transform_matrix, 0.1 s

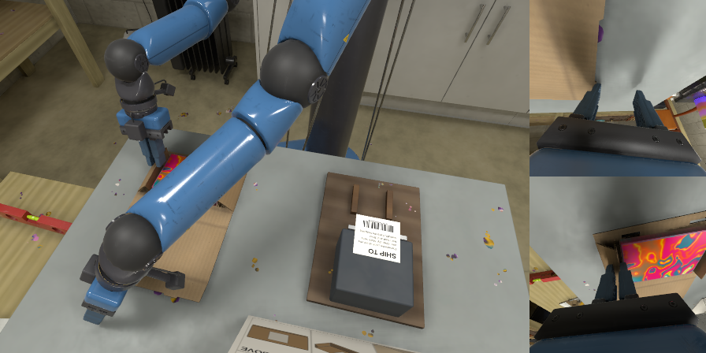R 498 9 822, 17 21 -96, -62 78 6, 11. L 714 224 808, 48 -25 -84, 71 68 20, 58. Base. Camera 572 532 1385, -34 -47 -81, -79 62 -3
right matrix: -0.764 -0.624 0.165 0.498 -0.592 0.779 0.205 0.009 -0.257 0.059 -0.965 0.822; gripper: 0.011
left matrix: -0.520 0.709 0.476 0.714 0.691 0.677 -0.254 0.224 -0.503 0.197 -0.842 0.808; gripper: 0.058
base: 0.000 0.000 0.000

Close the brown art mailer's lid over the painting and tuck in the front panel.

right matrix: -0.768 -0.622 0.156 0.497 -0.588 0.780 0.216 0.011 -0.256 0.074 -0.964 0.809; gripper: 0.008
left matrix: -0.526 0.717 0.457 0.710 0.688 0.675 -0.267 0.219 -0.500 0.174 -0.848 0.824; gripper: 0.060
